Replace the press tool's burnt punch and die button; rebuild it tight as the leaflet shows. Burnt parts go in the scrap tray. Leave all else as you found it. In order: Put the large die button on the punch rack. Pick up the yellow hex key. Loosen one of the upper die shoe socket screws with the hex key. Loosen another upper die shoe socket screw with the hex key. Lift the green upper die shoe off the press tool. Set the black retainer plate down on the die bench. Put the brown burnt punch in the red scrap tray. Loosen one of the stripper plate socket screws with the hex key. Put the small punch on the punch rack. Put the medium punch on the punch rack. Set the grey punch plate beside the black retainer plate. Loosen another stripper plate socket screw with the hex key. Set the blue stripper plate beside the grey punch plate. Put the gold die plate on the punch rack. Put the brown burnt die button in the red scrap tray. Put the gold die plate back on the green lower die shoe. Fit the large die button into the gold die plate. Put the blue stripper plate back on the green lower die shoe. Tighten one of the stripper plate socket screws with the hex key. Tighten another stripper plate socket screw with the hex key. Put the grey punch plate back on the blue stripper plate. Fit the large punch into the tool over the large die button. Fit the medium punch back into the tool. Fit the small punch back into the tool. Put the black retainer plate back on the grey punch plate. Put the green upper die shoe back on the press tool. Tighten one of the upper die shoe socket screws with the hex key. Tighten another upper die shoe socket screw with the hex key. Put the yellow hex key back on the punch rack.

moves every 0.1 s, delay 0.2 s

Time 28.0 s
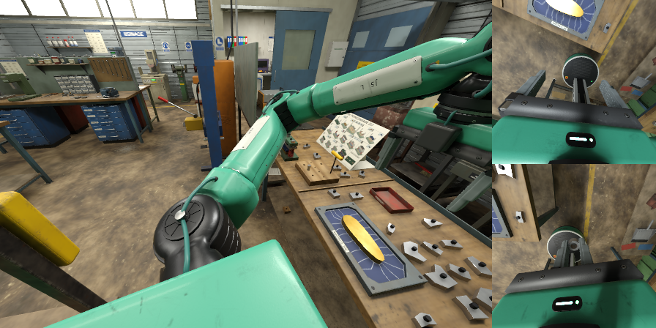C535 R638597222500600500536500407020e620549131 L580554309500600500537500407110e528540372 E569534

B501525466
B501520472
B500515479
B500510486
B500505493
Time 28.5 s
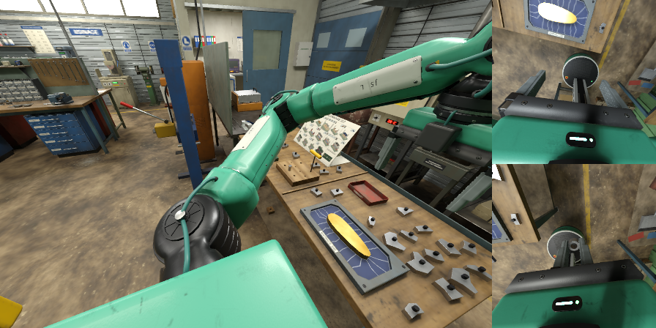C535 R638597222500600500536500407020e620549131 L580554309500600500537500407110e528540372 E569534

hold
hold
hold
hold
hold
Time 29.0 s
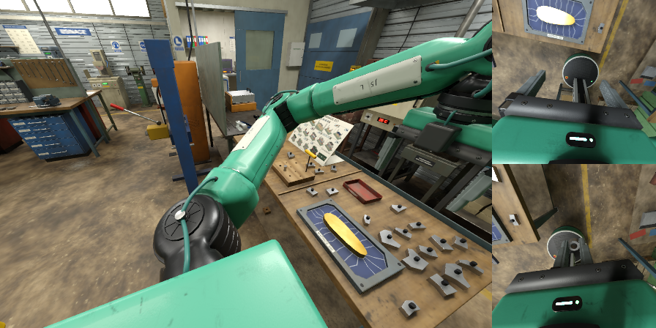C535 R638597222500600500536500407020e620549131 L580554309500600500537500407110e528540373 E569534

B500501500
B500504500
B501509500
B501515501
B502521502
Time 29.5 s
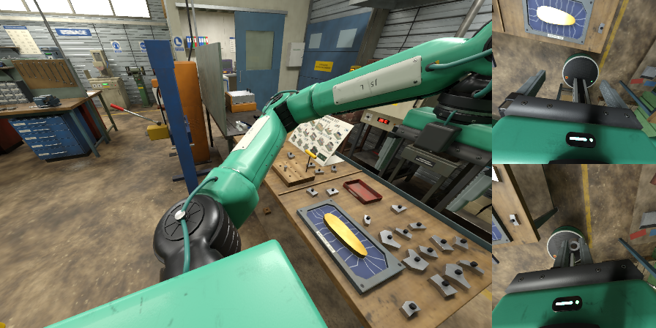C535 R638597223500600500536500407020e620549131 L580554309500600500537500407110e528540373 E569534

B502526502
B503532502
B503537502
B503542502
B504547503
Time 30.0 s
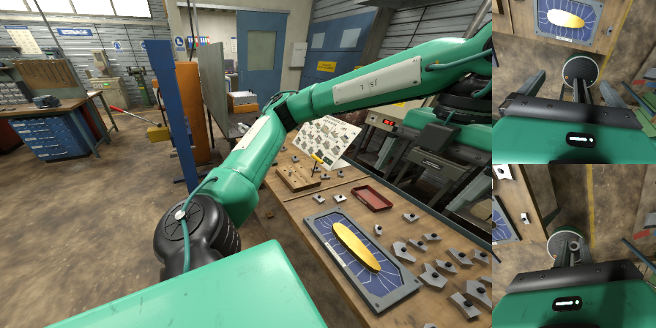C535 R638597223500600500536500407020e620549130 L580554309500600500537500407110e528540371 E569534

B504552504
B505556504
B505559503
B505563504
B505567504
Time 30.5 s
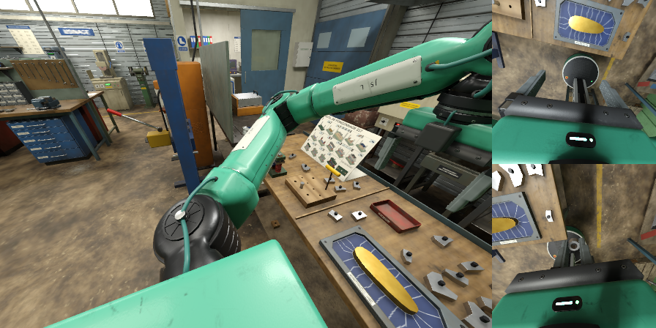C535 R638597223500600500536500407020e621549128 L580554309500600500537500407110e529540370 E569534

B506569504
B506571504
B505573505
B505574505
B506574505
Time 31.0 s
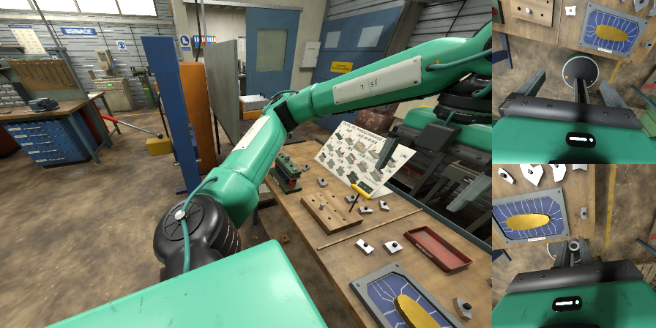C535 R638597222500600500536500407020e621549127 L580554309500600500537500407110e529540369 E569534

B506575505
B506575505
B506575505
B506573504
B506573504
